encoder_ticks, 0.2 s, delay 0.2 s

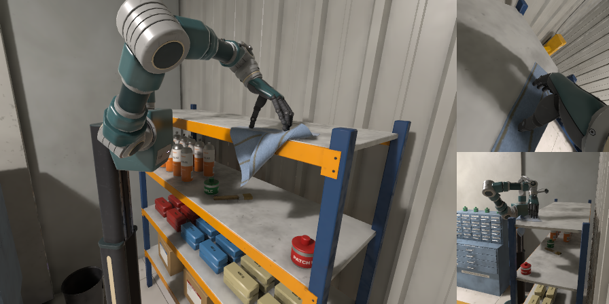R joints 141 35 -108 109 95 -92 86, 484 -89 1414, -2 -6 -100, 94 -35 0, 93, tips 15 -7 124, 21 101 125, 4 101 125, -13 100 121, -28 100 105. Torso joints 873. Camera 427 -751 1490, -9 97 -24, 99 10 3
3648,2444,824,3290,3130,1002,3028,93,15,-7,124,21,101,125,4,101,125,-13,100,121,-28,100,105,873

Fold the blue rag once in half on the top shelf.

3646,2444,821,3293,3129,1004,3031,92,16,-7,124,21,100,125,5,100,126,-13,101,121,-28,100,105,873
